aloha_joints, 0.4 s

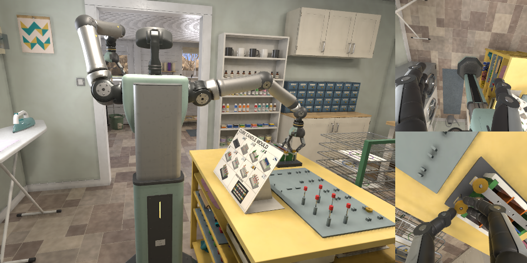R joints 26 109 -89 56 -38 46 19, 85 -873 949, 1 1 -100, 75 67 1, 18, tips 0 -18 144, 23 13 145, 0 18 146, -23 80 144. L joints 161 17 -145 86 -84 65 -142, 508 225 1362, 0 0 -100, 0 -100 0, 126, tips 0 76 145, 23 -74 147, 0 -74 147, -23 -74 147. Torso joints 785. Base. Camera -1130 69 1432, 93 -24 -26, -24 -97 3
[2.808, 0.299, -2.522, 1.493, -1.459, 1.140, -2.481, 1.00, 0.000, 0.076, 0.145, 0.023, -0.074, 0.147, 0.000, -0.074, 0.147, -0.023, -0.074, 0.147, 0.445, 1.902, -1.559, 0.986, -0.660, 0.801, 0.337, 0.14, 0.000, -0.018, 0.144, 0.023, 0.013, 0.145, 0.000, 0.018, 0.146, -0.023, 0.080, 0.144, 0.785, 0.000, 0.000, 0.000]

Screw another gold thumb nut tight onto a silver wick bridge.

[2.807, 0.299, -2.522, 1.493, -1.459, 1.140, -2.481, 1.00, 0.000, 0.076, 0.145, 0.023, -0.074, 0.147, 0.000, -0.074, 0.147, -0.023, -0.074, 0.147, 0.719, 1.867, -1.620, 0.883, -0.926, 0.713, 1.008, 0.03, 0.000, -0.010, 0.141, 0.023, 0.009, 0.144, 0.000, 0.009, 0.144, -0.023, 0.077, 0.146, 0.785, 0.000, 0.000, 0.000]
